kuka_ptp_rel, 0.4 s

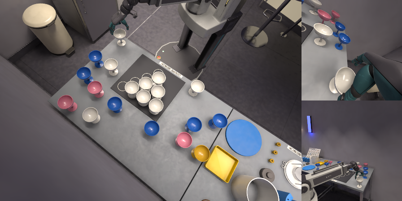R joints 9 97 29 0 -60 0, 660 -76 134, 0 1 -100, 99 -15 0, 93, tips 15 -10 122, 24 103 119, 6 105 123, -9 31 78, -18 33 70. Torso joints 630. Base. Camera 940 718 981, -22 -27 -94, -85 52 5

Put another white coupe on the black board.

PTP_REL {A1 0.79, A2 -0.52, A3 0.5, A4 0.82, A5 0.46, A6 -1.08}
GRIP(92.6)
